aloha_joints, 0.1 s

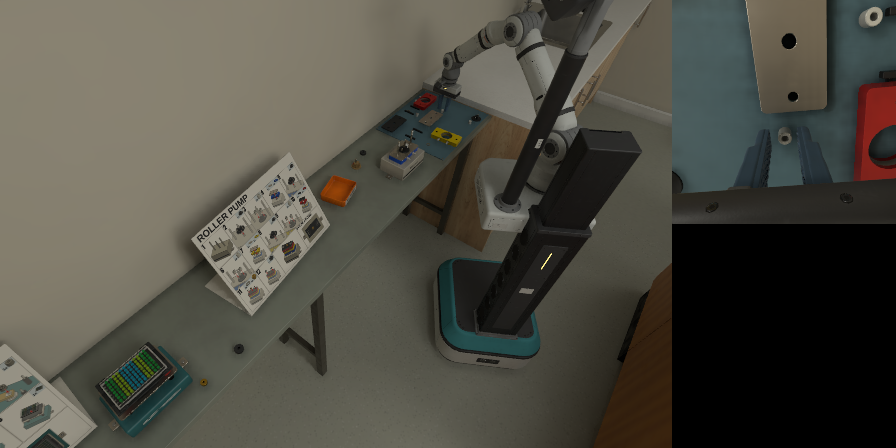R joints -32 47 88 0 44 65, 573 323 910, 0 0 -100, 53 85 0, 24. Torso joints 556. Base. Camera -1085 603 1947, 65 8 -75, 13 -99 0
[-0.563, 0.823, 1.542, -0.007, 0.775, 1.132, 0.21, 0.556, 0.000, 0.000, 0.000]

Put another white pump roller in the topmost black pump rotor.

[-0.563, 0.841, 1.539, -0.007, 0.759, 1.131, 0.21, 0.556, 0.000, 0.000, 0.000]
